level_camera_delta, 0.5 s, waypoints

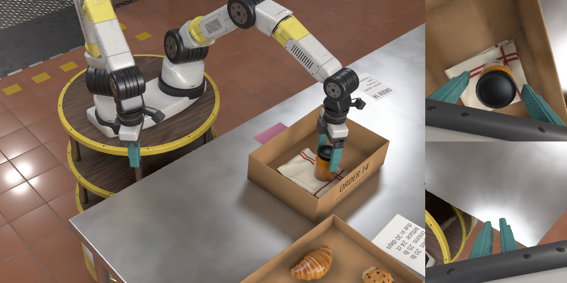R -199 1118 1211, 0 100 0, -7 0 -100, 14. L 362 1190 1317, 0 100 0, 17 0 -98, 96. Camera 1281, 1 65 76, 100 -1 0

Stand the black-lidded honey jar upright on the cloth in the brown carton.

R500500500 L524407530
